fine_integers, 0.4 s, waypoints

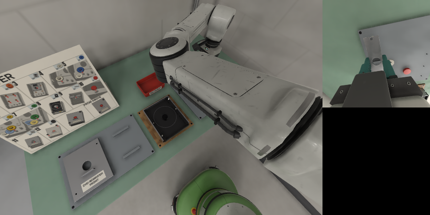R 773 -315 64, 0 0 -100, -100 1 0, 35. Base. Head -34 64. Camera 493 160 542, 36 -25 -90, -57 -82 0
77346,-31522,6400,-22065,22351,76,3540,0,0,0,-6019,11190

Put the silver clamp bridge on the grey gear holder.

77697,-32540,3241,-22064,22334,-24,2792,-1,-1,0,-6017,11190
